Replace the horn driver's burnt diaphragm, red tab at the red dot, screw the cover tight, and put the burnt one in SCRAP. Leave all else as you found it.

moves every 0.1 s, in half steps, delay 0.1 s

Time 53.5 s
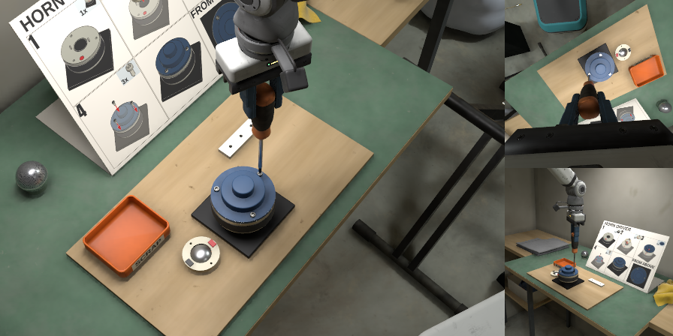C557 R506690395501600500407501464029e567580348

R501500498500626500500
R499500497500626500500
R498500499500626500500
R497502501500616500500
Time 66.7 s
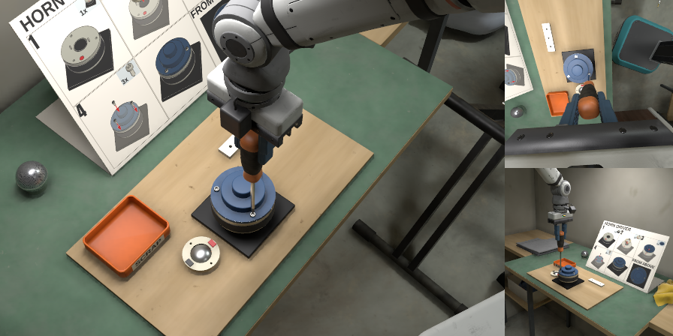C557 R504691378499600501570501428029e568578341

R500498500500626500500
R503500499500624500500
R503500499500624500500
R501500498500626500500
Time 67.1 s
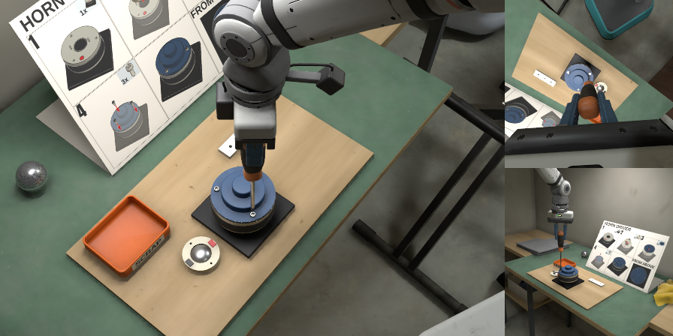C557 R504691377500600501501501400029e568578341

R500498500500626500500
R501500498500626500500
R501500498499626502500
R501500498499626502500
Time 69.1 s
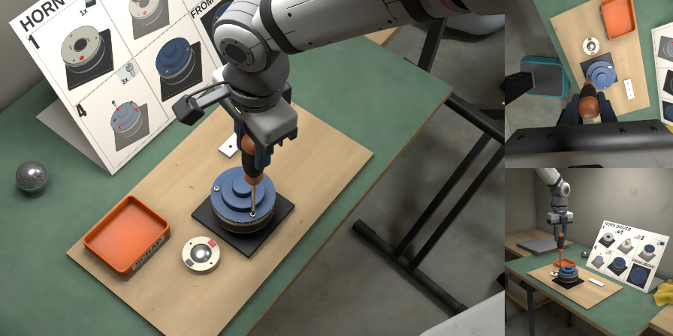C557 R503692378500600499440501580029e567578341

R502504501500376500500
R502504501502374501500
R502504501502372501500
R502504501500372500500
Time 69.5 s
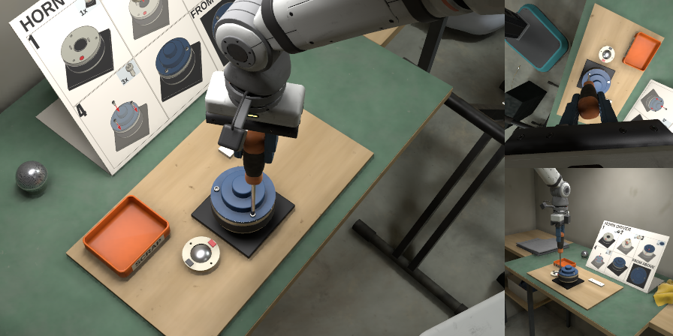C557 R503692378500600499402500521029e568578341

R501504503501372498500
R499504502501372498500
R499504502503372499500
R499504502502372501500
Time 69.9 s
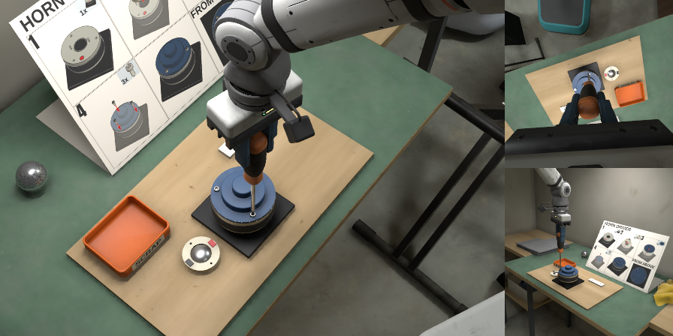C557 R503692377500600500428500430029e568578341

R501504503502372501500
R499506502502372501500
R499506502502372501500
R497506501503372499500
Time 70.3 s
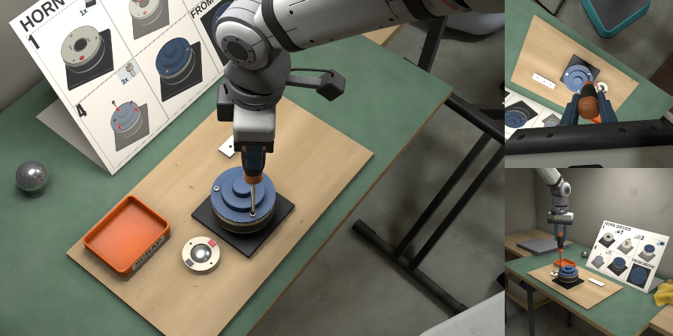C557 R504692377500600500507500400029e567578341

R499506502502372501500
R499506502502372501500
R500504500502374501500
R498504499502374501500
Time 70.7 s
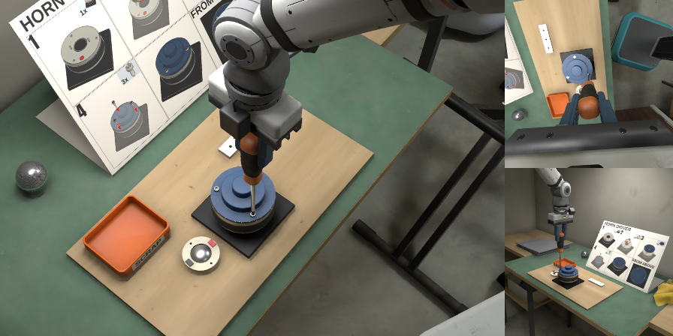C557 R505692378499600500581500441029e567578341

R498504499502372501500
R500504500500372500500
R500504500500372500500
R501502498500380500500
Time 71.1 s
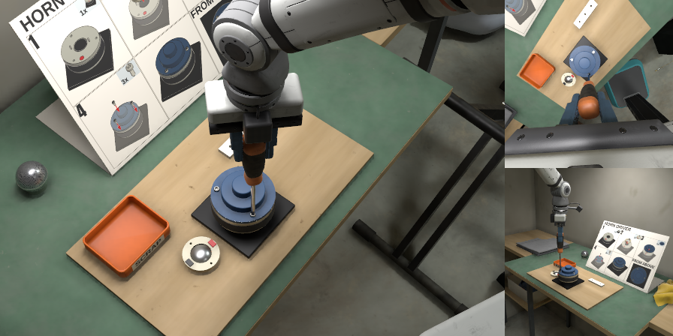C557 R504692379500600499597501524029e567578341

R501496498502418501500
R500488500500470500500
R500488500500540500500
R501494503500594500500
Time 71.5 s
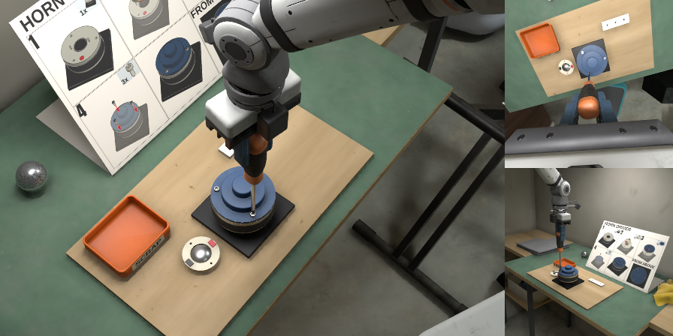C557 R504691379500600499578501562029e568578341

R502500501500622500500
R500498500500626500500
R500498500500626500500
R500500500500626500500
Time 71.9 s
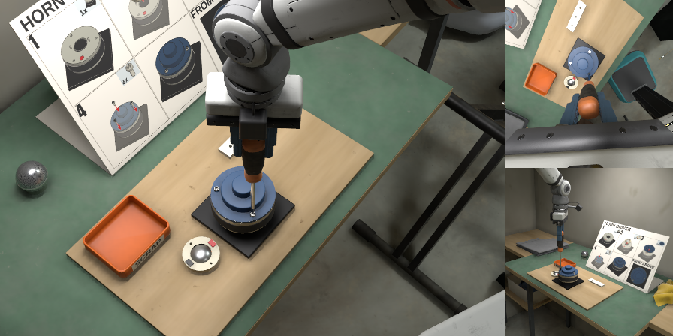C557 R504691378499600500599501485029e568578341

R500500500500626500500
R500500500500624500500
R503498499500624500500
R503500499500626500500
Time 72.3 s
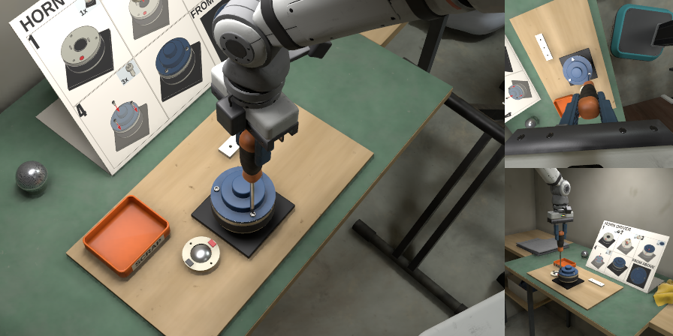C557 R504691378499600501553501415029e568578340

R503500499498626499500
R501500498498626499500
R500500500500626500500
R500500500500626500500
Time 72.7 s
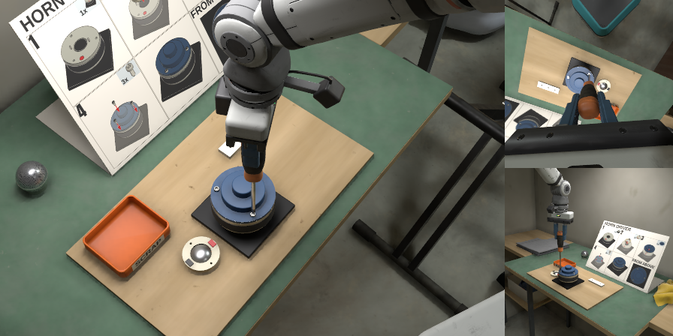C557 R504691377501600500469500405029e568578341

R502498501500626500500
R502498501500626500500
R501500498500626500500
R499500497500626500500
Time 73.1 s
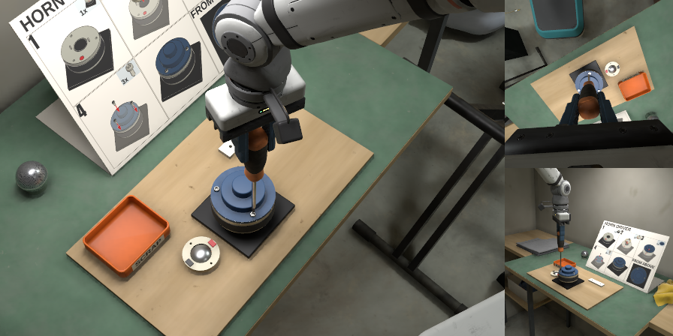C557 R503691378501600500407501462029e568578341

R499500497500626500500
R498500499500626500500
R498500499500624500500
R498502499500616500500
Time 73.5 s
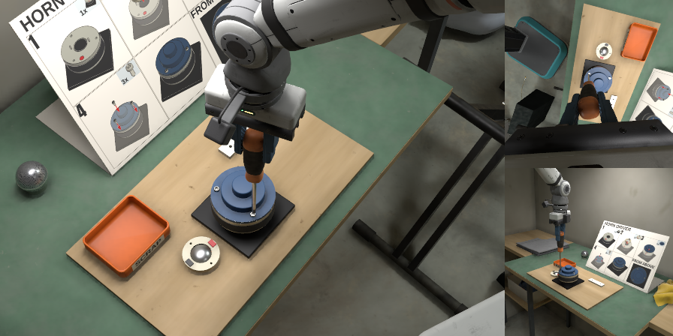C557 R503691378501600499412501547029e568578341

R500504500500578500500
R500506500
R500506500502506501500
R501508498
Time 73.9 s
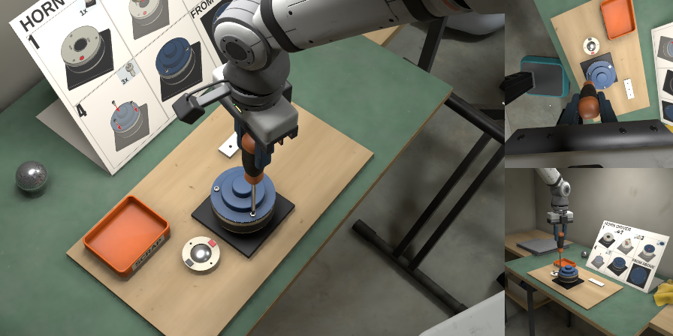C557 R503692378500600499441501580029e568578341

hold
R500506500500500500500
hold
hold
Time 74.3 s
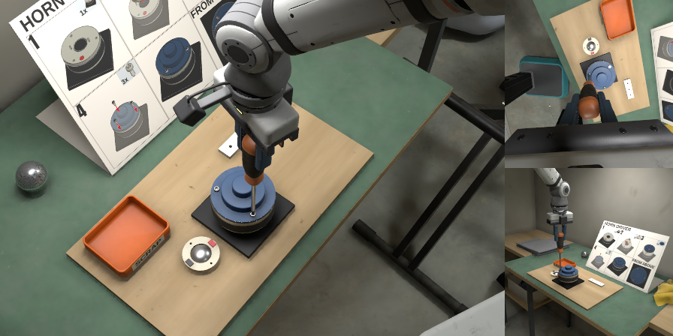C557 R503692378500600500441500581029e568578341

hold
R502506501500452500500
R502506501500402500500
R502506501500376500500
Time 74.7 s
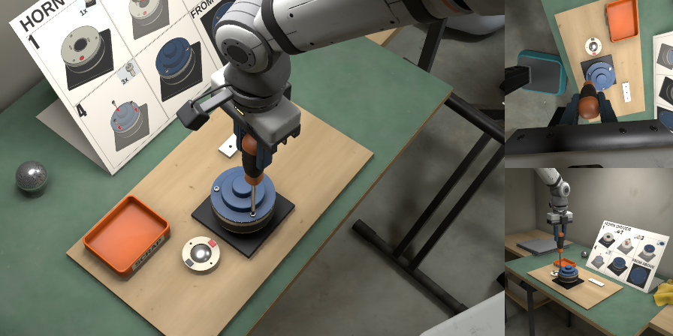C557 R503692378500600499426500568029e568578341

R502504501501374498500
R502504501501372498500
R501504503501372498500
R501504503500372500500
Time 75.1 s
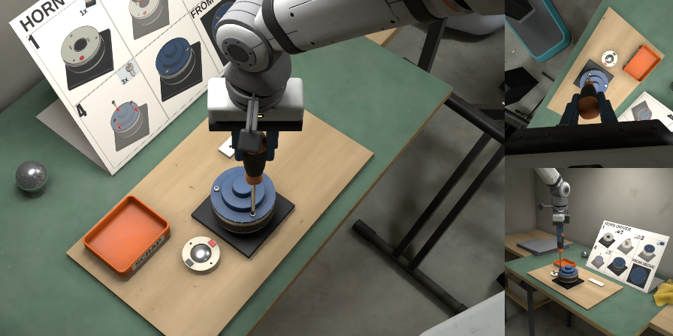C557 R503692377500600500401500488029e568578341

R501504503501372498500
R499504502503372499500
R499504502503372499500
R501504503502372501500
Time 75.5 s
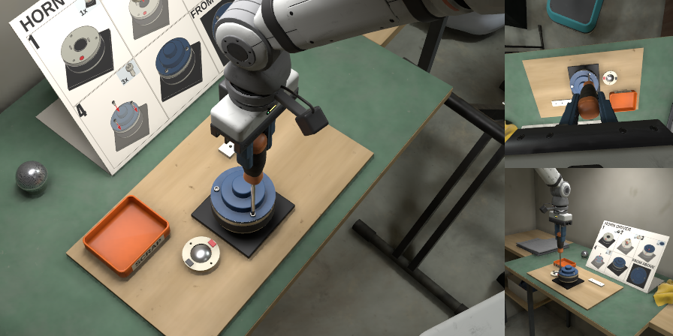C557 R504692377500600500445500416029e568578341

R501506503500372500500
R499506502502372501500
R497504501503372499500
R498504499503372499500
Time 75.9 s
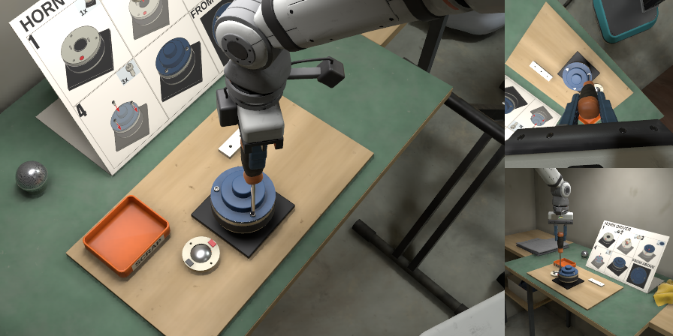C557 R504692377500600500529500404029e568578341

R497506501502372501500
R500506500502372501500
R500504500500372500500
R498504499500372500500
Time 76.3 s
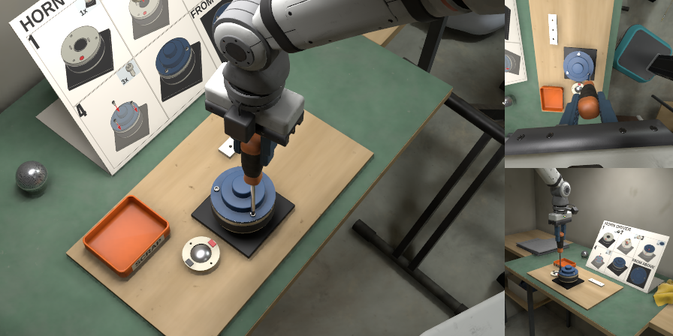C557 R504692378499600500592501460029e567578341

R500504500500372500500
R500504500500372500500
R500504500500380500500
R500496500500420500500
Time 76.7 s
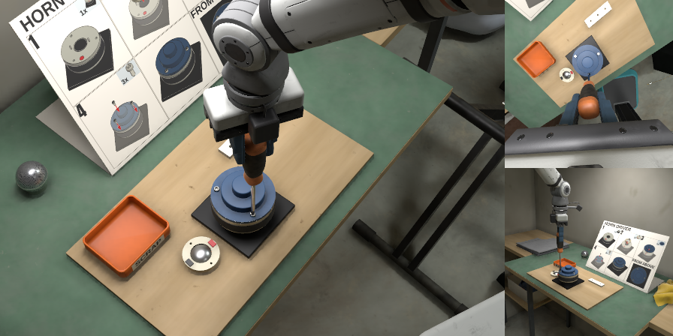C557 R504692379500600500590501544029e567578341

R500490500500472500500
R502490501502540501500
R502494501502592501500
R500498500500620500500
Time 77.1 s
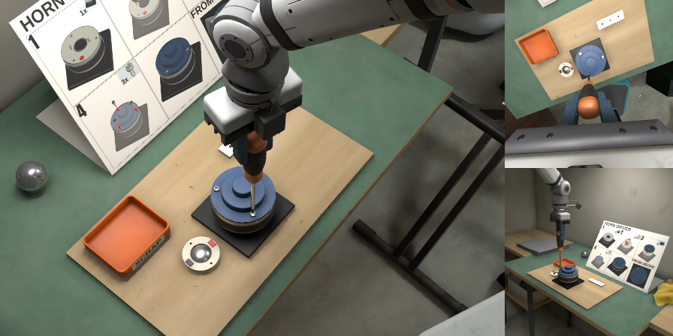C557 R504691379499600500588501548029e568578341

R500498500500626500500
R500498500500626500500
R500500500500626500500
R500500500500626500500
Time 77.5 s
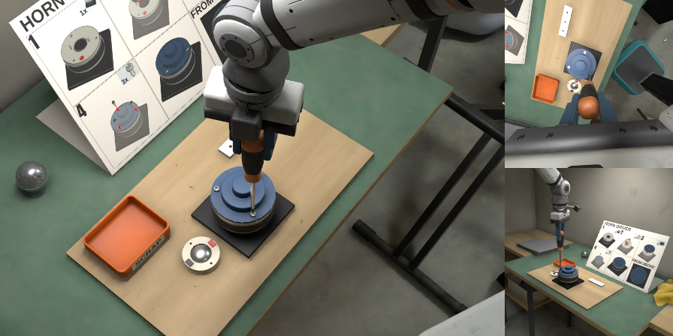C557 R504691378499600501593501465029e568578340

R502500501500626500500
R503498499500626500500
R503498499500626500500
R503500499500626500500
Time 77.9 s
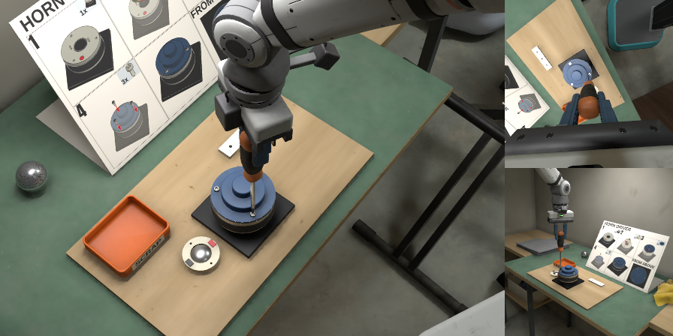C557 R504691377500600501533501406029e568578340

R501500498500624500500
R501500498499624502500
R501500498499626502500
R502500501500626500500
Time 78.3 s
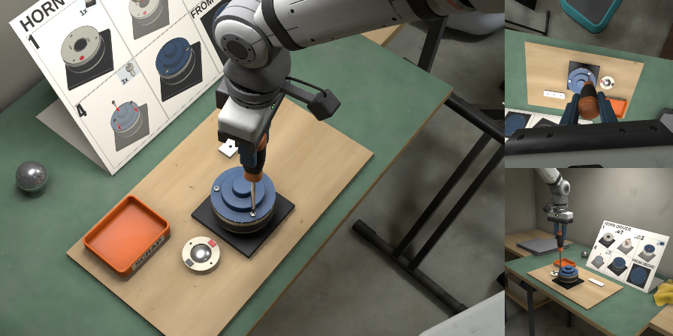C557 R504691377500600501450501414029e568578340

R500498500500626500500
R498498499500626500500
R499498497500626500500
R500500500500626500500
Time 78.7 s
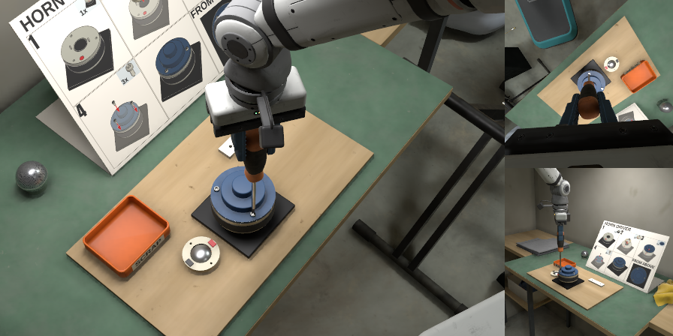C557 R503691377501600500401501483029e568578340

R500500500500626500500
R500500500500626500500
R498502499500618500500
R498504499500578500500
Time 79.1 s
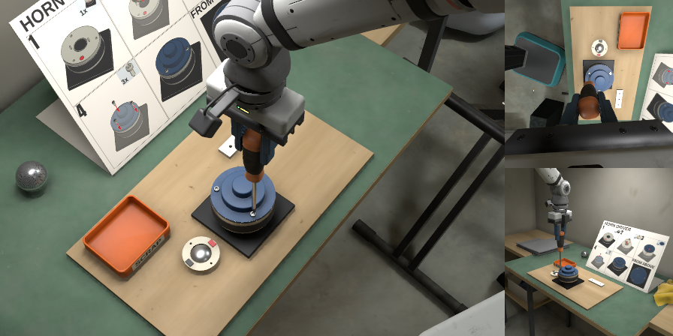C557 R503691378501600499423501564029e568578340

R500506500
R500506500
R500508500
hold
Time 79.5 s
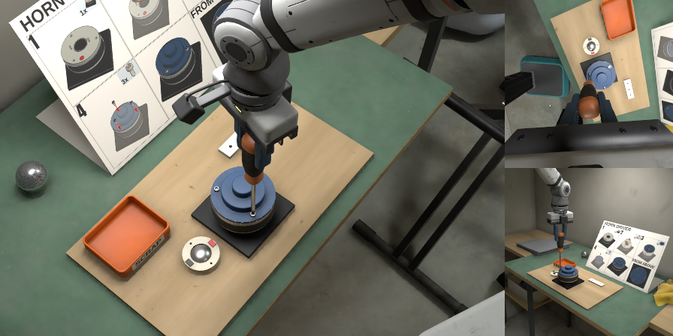C557 R503692378500600499441501580029e568578341

hold
R502506501500452500500
R502506501500404500500
R502506501500376500500
R502504501500374500500
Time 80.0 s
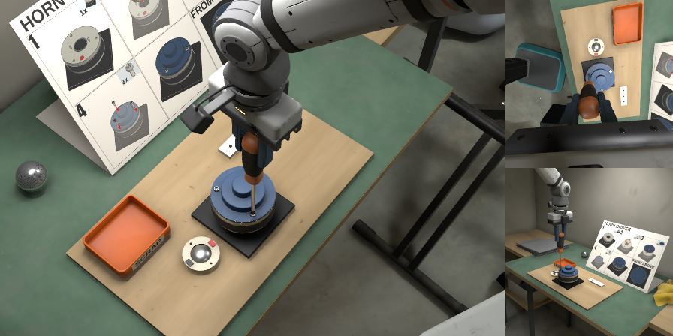C557 R503692378500600499419501559029e568578341

R502504501500372500500
R502506501502372501500
R502504501503372499500
R502504501501372498500
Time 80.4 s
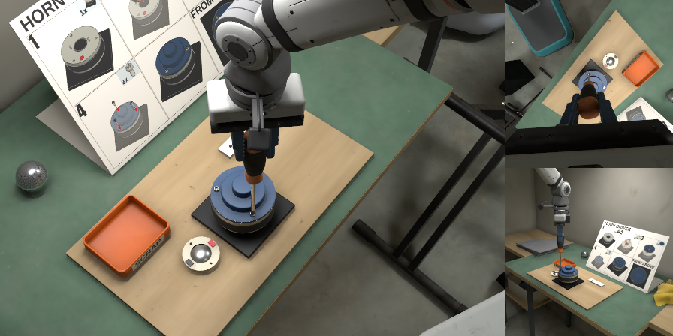C557 R503692377500600500403500477029e568578341

R499504502501372498500
R501506503501372498500
R499506502502372501500
R499506502502372501500
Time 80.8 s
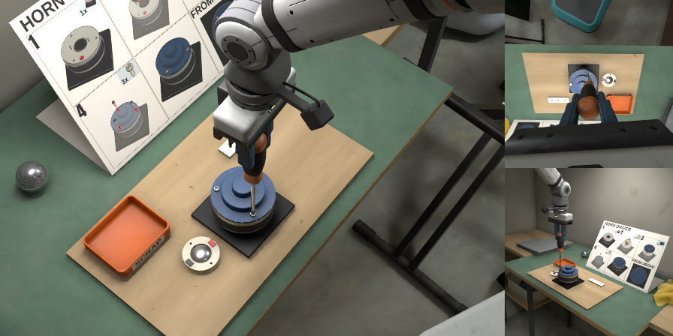C557 R504692377500600500455500411029e568578341

R499506502503374499500
R499506502503374499500
R500506500502372501500
R500506500500372500500
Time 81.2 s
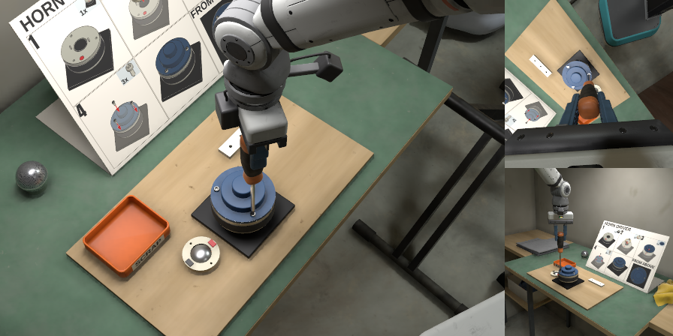C557 R504692377500600500538500408029e568578341

R500506500500372500500
R498506499501372498500
R499506497502372501500
R499504497500372500500
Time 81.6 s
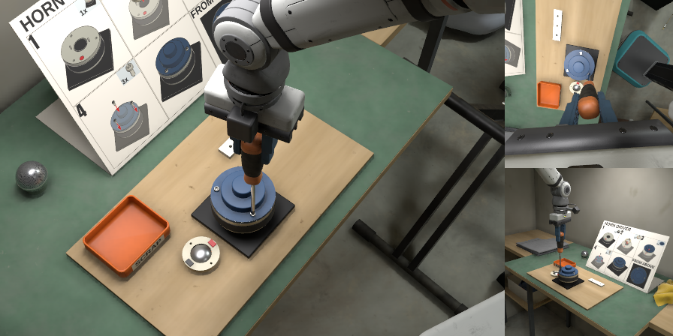C557 R504692378500600500595500470029e567578341

R501504498500372500500
R500504500500380500500
R501496498500420500500
R498490499500472500500
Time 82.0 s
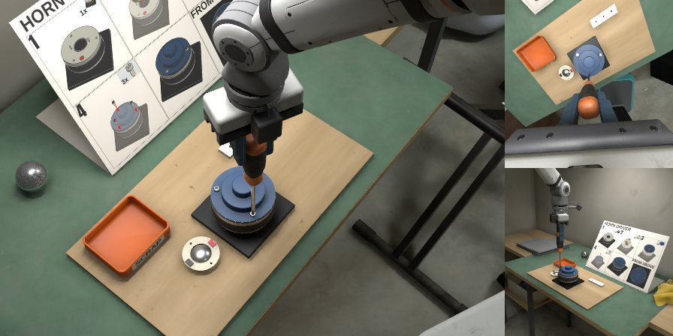C557 R504692379499600500585501552029e568578341

R498488499500540500500
R500494500500592500500
R502498501500620500500
R501500503500626500500
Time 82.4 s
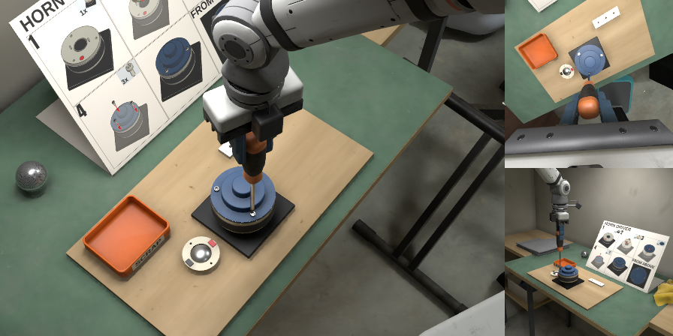C557 R504690378499600500592501538029e568578340

R501498503500626500500
R502498501500626500500
R500500500500626500500
R500500500500626500500
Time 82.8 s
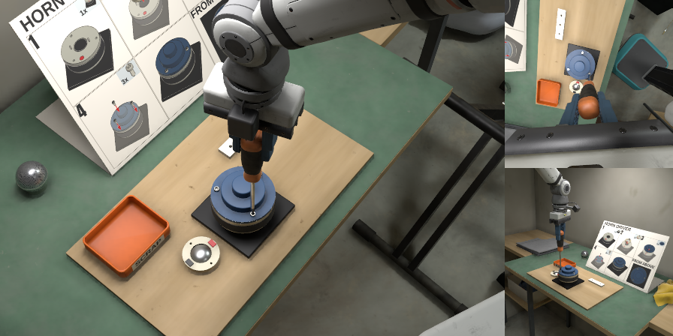C557 R504690378499600500589501454029e568578340

R500500500500624500500
R503498499500624500500
R503500499500626500500
R503500499500626500500
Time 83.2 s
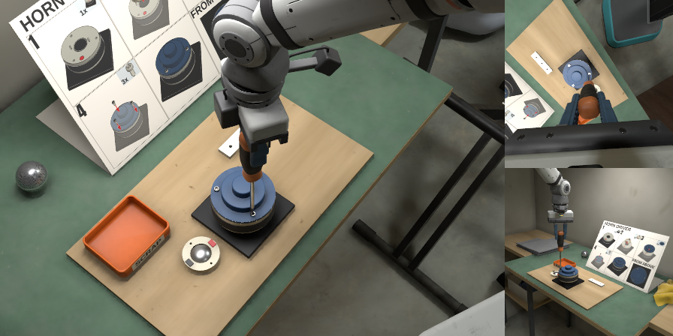C557 R504691377500600501523501403029e568578340

R500500500500626500500
R500500500500626500500
R501500498500626500500
R501498498499626502500
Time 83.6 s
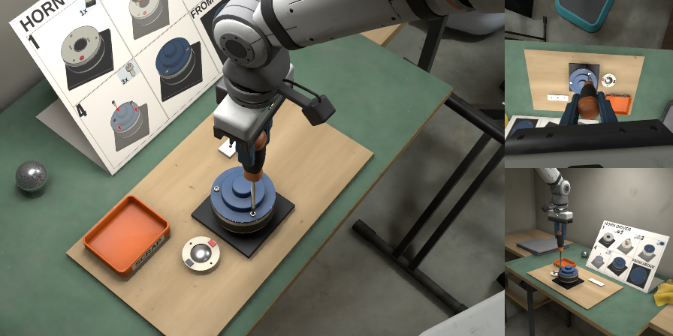C557 R503691377501600501440501420029e568578340

R501498498499626502500
R500498500500626500500
R500500500500626500500
R498500499500624500500
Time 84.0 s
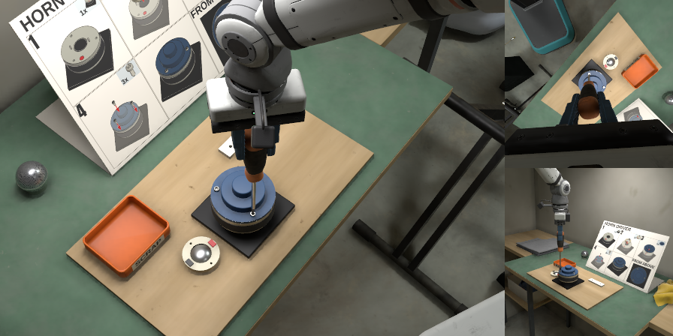C557 R503691377501600500400501494029e568578340

R501502498500624500500
R500502500500618500500
R500504500500578500500
R500504500500534500500
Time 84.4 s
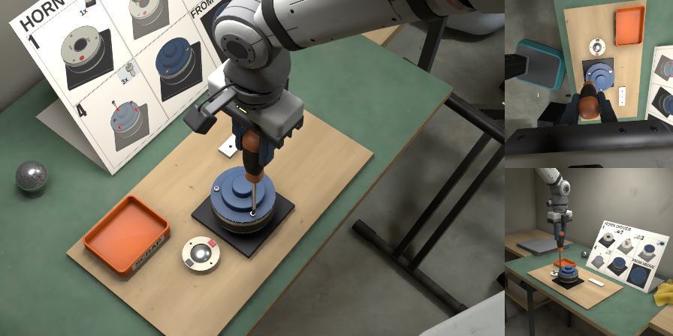C557 R503691378500600499430501571029e568578340

R500506500
R500508500
R500508500
hold
